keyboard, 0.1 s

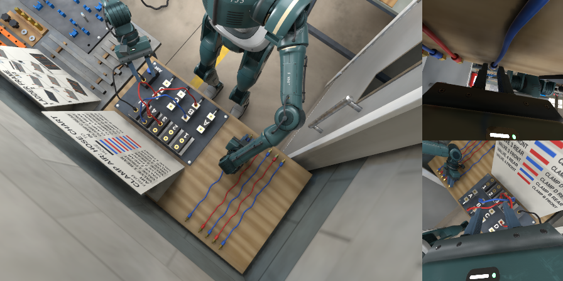R -233 889 408, 23 79 -57, -93 0 -37, 44. L 164 1190 242, 48 62 62, -79 0 61, 22. Base. Camera 1208, 0 98 19, 100 0 0

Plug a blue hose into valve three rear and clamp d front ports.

L> x22
